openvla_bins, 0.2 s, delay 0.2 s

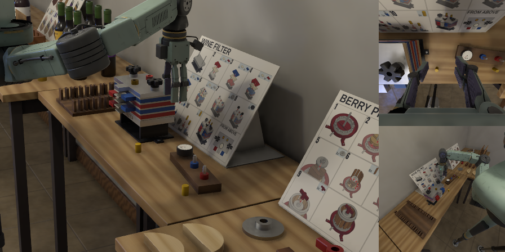R -45 -92 1656, -3 94 34, 46 32 -83, 60. Base. Camera 655, 3 -94 -34

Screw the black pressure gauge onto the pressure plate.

133 142 120 130 64 105 127 128 128 128
